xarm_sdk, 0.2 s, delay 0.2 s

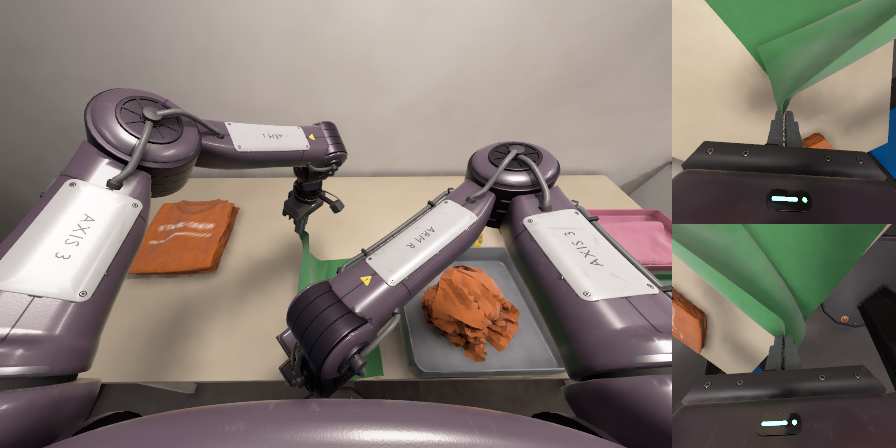R 236 75 191, 19 33 -92, -72 -60 -36, 2. L 558 100 190, -8 24 -97, -80 57 20, 2. Base. Head 0 50. Camera 133 -5 722, 64 0 -77, 0 -100 0
right.set_servo_cartesian([235.7, 74.7, 191.3, -158.6, 7.1, -47.4])
right.set_gripper_position(17)
left.set_servo_cartesian([557.8, 99.6, 190.4, 168.3, 8.4, -127.1])
left.set_gripper_position(15)
base.move(0.0, 0.0, 0.0)
head.move(0.1, 50.1)

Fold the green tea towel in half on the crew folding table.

right.set_servo_cartesian([234.4, 65.9, 192.0, -158.3, 7.6, -47.3])
right.set_gripper_position(0)
left.set_servo_cartesian([558.0, 90.0, 191.8, 168.1, 9.1, -127.2])
left.set_gripper_position(0)
base.move(0.6, 5.1, -0.1)
head.move(0.0, 50.1)
